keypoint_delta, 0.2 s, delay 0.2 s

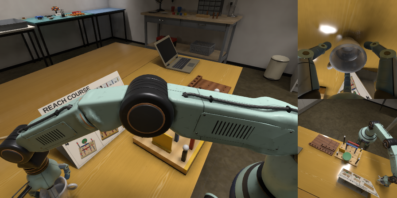R -330 581 272, -1 100 0, -67 -1 75, 92, tips 0 -53 147, 47 27 147, -47 27 147. Base. Camera 1373, -1 58 81, 100 1 0

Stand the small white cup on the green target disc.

R500500500488500513512500487t500508500i491495500m509495500 B500500500
